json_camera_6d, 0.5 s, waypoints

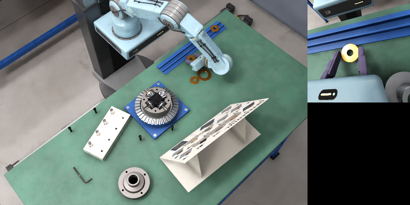R 209 -232 1773, -55 -30 78, 75 -59 30, 45. Base. Camera 1453, -4 -49 -87
{"arm": {"position": [0.209, -0.232, 1.773], "rotation": [-0.373, -0.752, -0.543, 0.751, -0.589, 0.300], "gripper": 0.045}, "base": [0.000, 0.000, 0.000]}

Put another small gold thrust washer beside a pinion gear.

{"arm": {"position": [0.156, -0.193, 1.623], "rotation": [-0.610, -0.792, -0.026, 0.751, -0.589, 0.297], "gripper": 0.039}, "base": [0.000, 0.000, 0.000]}
